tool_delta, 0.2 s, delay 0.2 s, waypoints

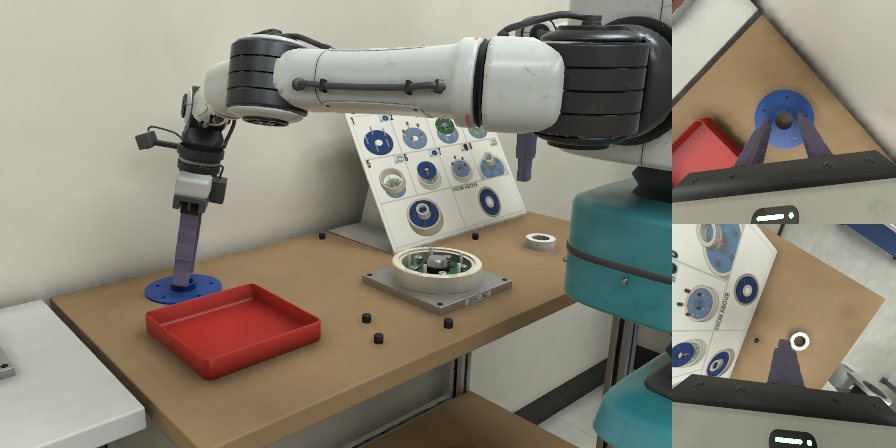R 359 265 1213, 0 100 0, 84 0 -55, 0. L -241 365 960, -20 98 -1, -8 0 100, 49. Base. Camera 1236, 0 29 96, 100 0 0

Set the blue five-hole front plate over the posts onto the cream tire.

R499500500500500500500 L498500511500500500500 B500500500
